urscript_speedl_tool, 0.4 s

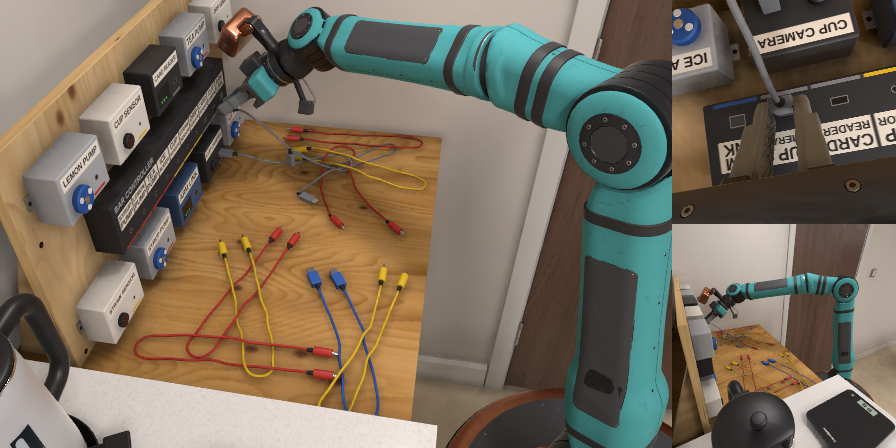R -205 583 1035, -77 62 14, -18 0 -98, 16. Camera 738, -1 65 76, 100 1 0

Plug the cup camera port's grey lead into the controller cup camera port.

speedl(in_tool([0.000, 0.000, 0.000, 0.00, 0.00, 0.00]), a=5)
rq_move(255)
